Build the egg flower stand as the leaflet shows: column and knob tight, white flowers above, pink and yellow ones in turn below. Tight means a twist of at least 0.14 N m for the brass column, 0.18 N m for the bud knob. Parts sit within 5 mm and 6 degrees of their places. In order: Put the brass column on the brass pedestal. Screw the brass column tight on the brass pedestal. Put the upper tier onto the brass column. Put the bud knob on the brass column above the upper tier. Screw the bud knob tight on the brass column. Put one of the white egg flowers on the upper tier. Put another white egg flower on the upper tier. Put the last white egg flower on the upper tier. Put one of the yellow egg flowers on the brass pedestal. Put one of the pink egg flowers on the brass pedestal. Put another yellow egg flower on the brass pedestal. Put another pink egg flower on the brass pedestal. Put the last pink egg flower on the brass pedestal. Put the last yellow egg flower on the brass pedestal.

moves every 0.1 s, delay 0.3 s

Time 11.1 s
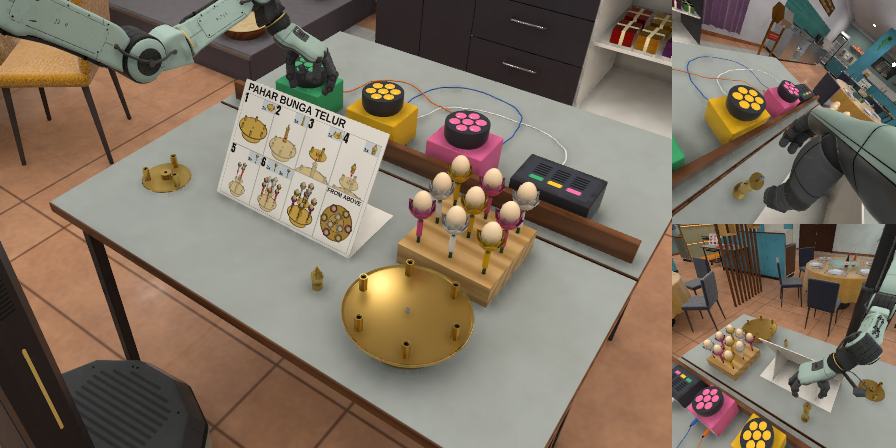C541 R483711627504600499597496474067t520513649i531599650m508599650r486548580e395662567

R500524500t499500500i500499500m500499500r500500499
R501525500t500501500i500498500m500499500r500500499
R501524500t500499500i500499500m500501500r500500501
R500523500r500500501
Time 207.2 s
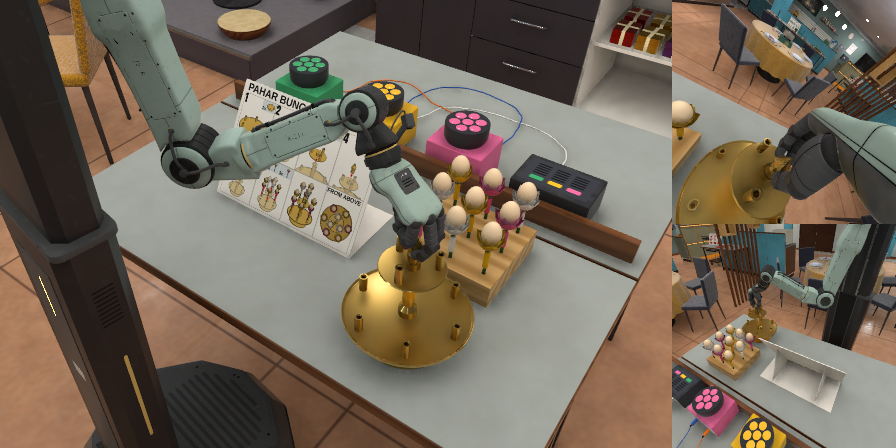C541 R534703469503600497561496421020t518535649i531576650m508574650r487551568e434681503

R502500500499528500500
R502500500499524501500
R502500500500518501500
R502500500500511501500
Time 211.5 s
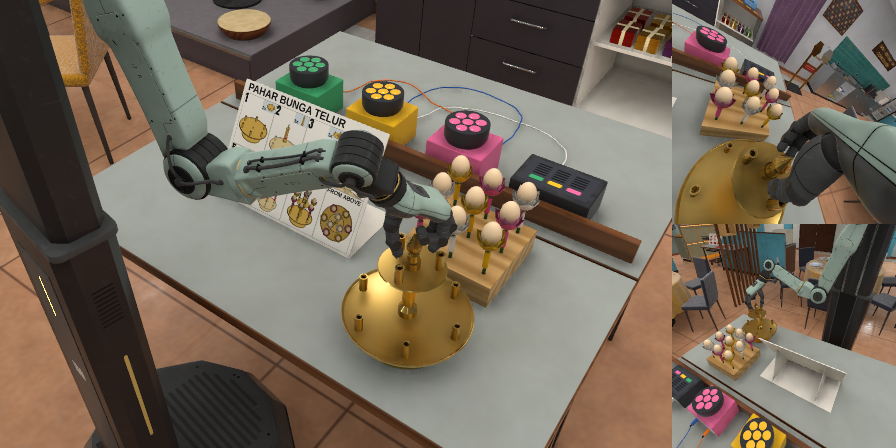C541 R534703468504600500590496544046t519524649i531589650m508589650r487549579e439678491

R500499500501475501500
R500499500500486501500
hold
hold
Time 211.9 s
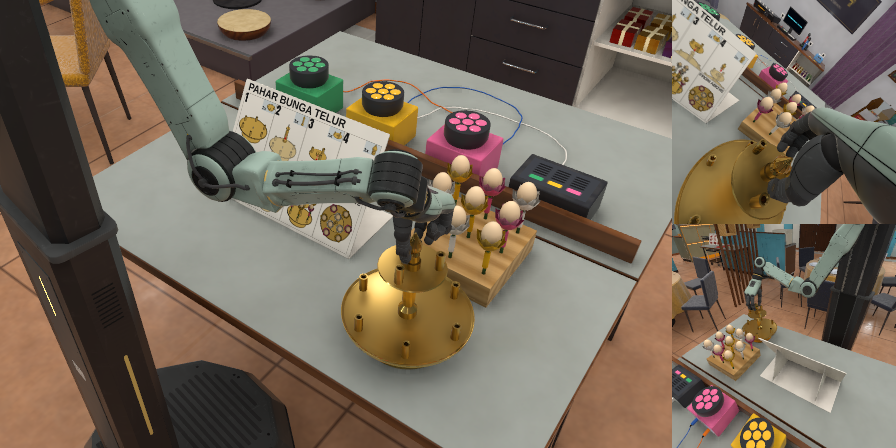C541 R534703468503600503551496586046t519524649i531589650m508589650r487549579e452672482

Rt501503500m500499500
Rt501506500i500496500m500495500
Rt500506500
Rt500506500i500496500m500495500
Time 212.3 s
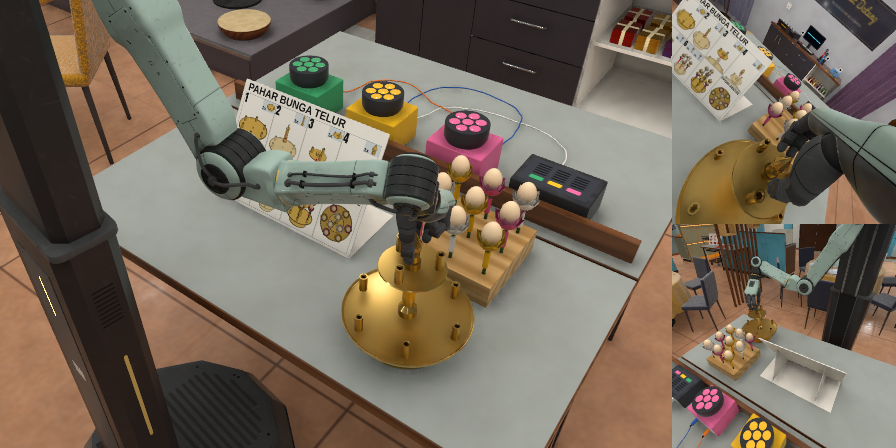C541 R534703467502600503540496591046t519524649i531589650m508589650r487549579e455670480

Rt500505500i500496500m500495500
Rt500505500i500496500m500495500
Rt500505500i500496500m500495500
Rt500505500i500496500m500495500
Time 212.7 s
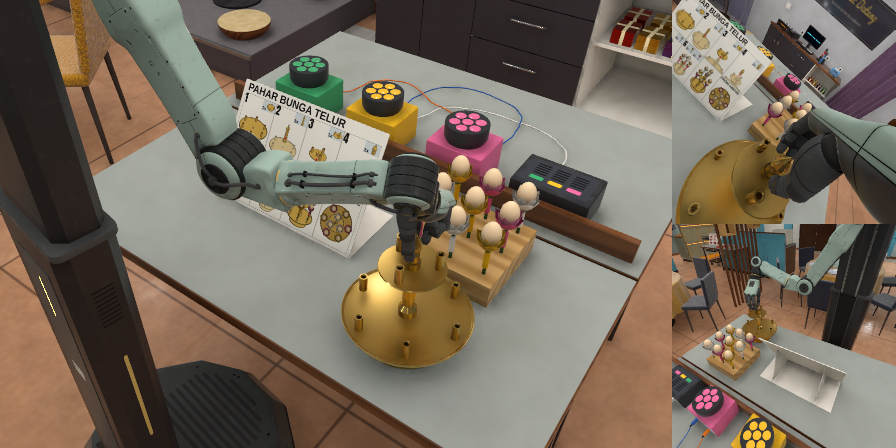C541 R534703467502600503540496591035t519530649i531585650m508584650r487549579e455670480

Rt500500499i500496500m500495500
Rt500499499i500496500m500495500
Ri500495500m500495500
Ri500495500m500500499
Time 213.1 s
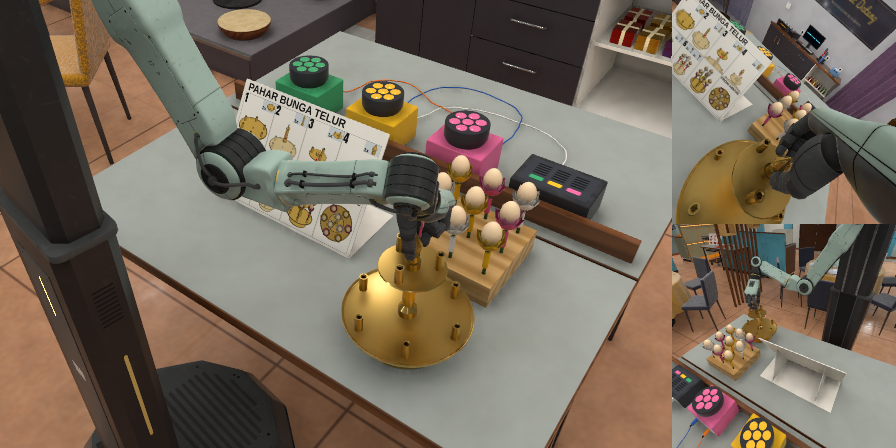C541 R534703467502600503541496591025t520535649i531580650m508578650r487549579e455670480

Ri500500499m500499499
R499500500500505500500t500505500i500500499m500497499
R499500500500511500500t500506499i500499499m500496499r500500496
R499500501500518500500
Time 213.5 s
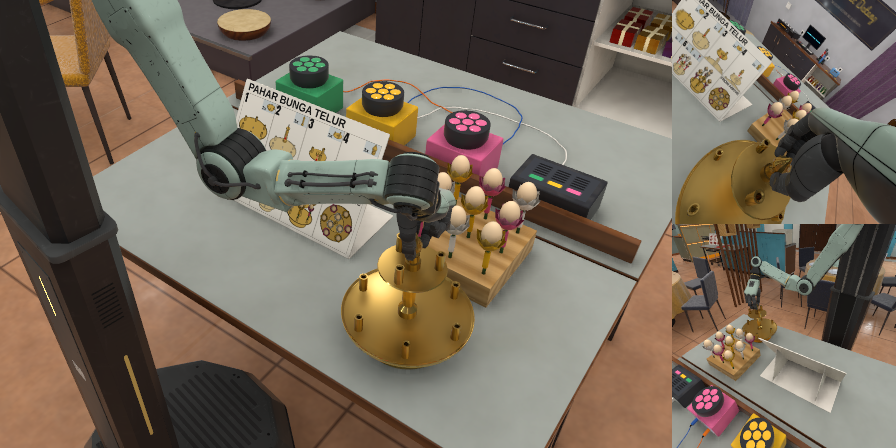C541 R534703468502600503540496591022t520533648i531576650m508574650r487549579e455670481

R500500501500524500500t501505499i499497500m500496499
R500500501500528499500t502506499r500500497
R499501501500528499500t502507499m500496499r500500497
R499501501500528500500t502508498r500500497
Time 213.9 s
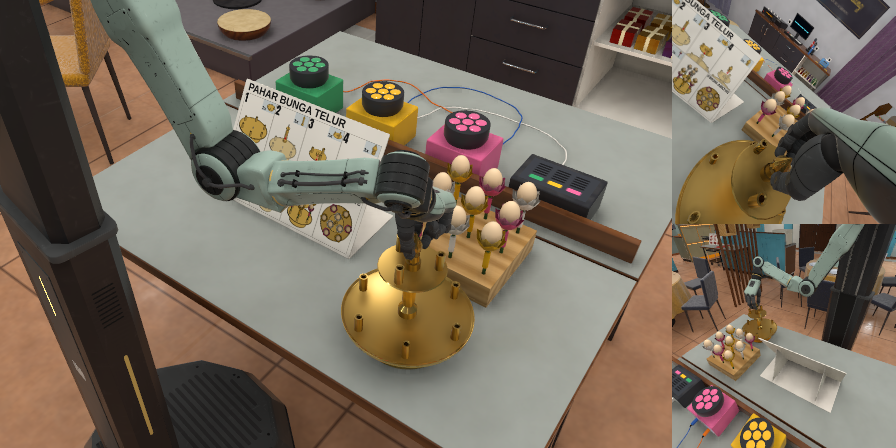C541 R534703468502600503554496584021t519534649i531576649m508574650r487549576e451672482

R500501501500528500500r500501497
R500500501500528500500i500497499r500501497
R500500501499529500500
R500500501499529500500t503508498r500501497
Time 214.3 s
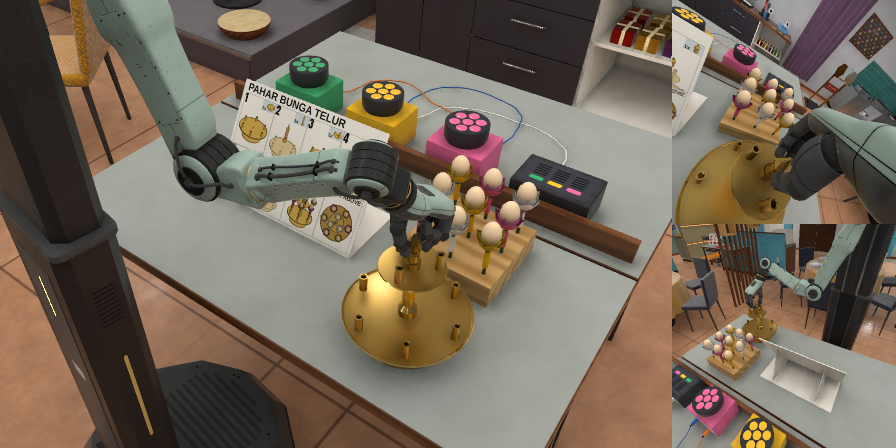C541 R534703468503600502584496554020t519534649i530575650m508573650r487549573e442677489

R500500501500528500500
R500500501500528499500
R500500502499528499500
R500500502499528500500
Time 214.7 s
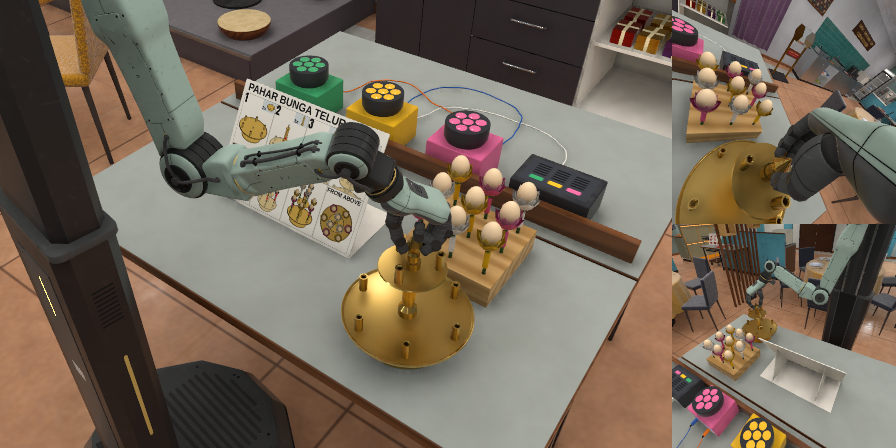C541 R534703468503600500599496514020t519534648i531575650m508573650r487550569e434680495

R501500502500528500500
R501500501500528500500
R501500501499528500500
R501500501499529501500
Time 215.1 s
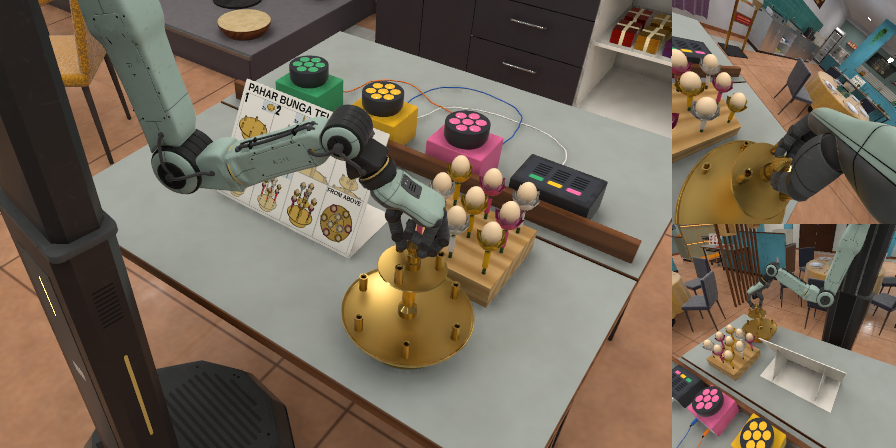C541 R534703468504600499596496472020t519534648i531575650m508573650r487551568e430681500

R502500501500529501500
R502500501500528500500
R501500501500528500500
R501500501500528501500
